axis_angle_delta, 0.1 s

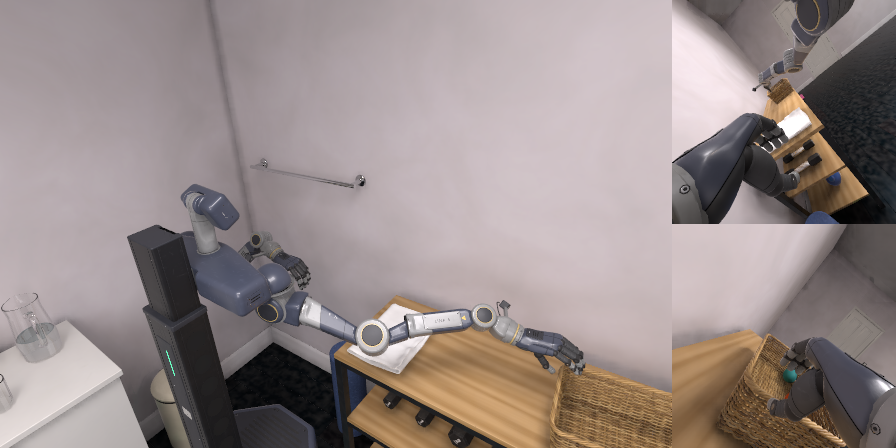R 422 -920 159, 10 -56 -82, 14 -81 57, 54, tips 15 12 124, 21 81 125, 4 81 125, -13 82 121, -28 84 109. L 325 -39 150, -2 -42 -91, 3 90 -43, 48, tips 15 -16 124, 21 -78 125, 4 -78 125, -13 -79 122, -28 -81 109. Camera -544 -1021 999, 68 60 -42, 63 -78 -8

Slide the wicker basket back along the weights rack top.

right position: 0.1 0.0 -1.0; gripper: 5.2; thumb: 0.0 0.1 0.0; index: 0.0 -0.1 0.0; middle: 0.0 0.0 0.0; ring: 0.0 0.0 0.0; little: 0.0 -0.1 0.0
left position: 0.0 0.0 0.0; gripper: 4.8; thumb: 0.0 0.0 0.0; index: 0.0 0.0 0.0; middle: 0.0 0.0 0.0; ring: 0.0 0.0 0.0; little: 0.0 0.0 0.0
